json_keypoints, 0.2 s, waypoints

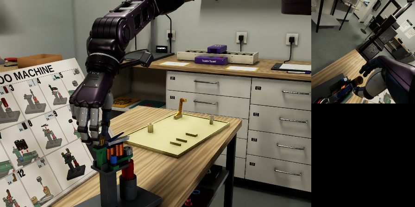R 501 75 174, 0 -1 -100, 37 93 -1, 33, tips 12 17 104, 20 62 106, 5 62 105, -8 33 52, -17 33 47. Base. Camera 435 683 402, -6 -96 -27, -100 7 0
{"arm": {"points": [500.9, 76.5, 293.7, 490.7, 50.4, 174.0, 510.4, 99.6, 173.4], "thumb": [12.2, 16.5, 104.2], "index": [19.9, 62.0, 105.6], "middle": [4.8, 62.2, 105.4], "ring": [-8.0, 32.9, 51.7], "little": [-17.5, 32.6, 47.3]}, "base": [0.0, 0.0, 0.000]}

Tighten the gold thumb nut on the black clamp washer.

{"arm": {"points": [501.8, 75.6, 294.2, 500.9, 48.7, 174.3, 502.7, 101.8, 174.1], "thumb": [12.4, 16.4, 104.2], "index": [20.0, 62.6, 105.7], "middle": [4.9, 62.0, 105.4], "ring": [-8.0, 33.5, 53.0], "little": [-17.4, 32.6, 49.3]}, "base": [0.1, 0.0, 0.000]}
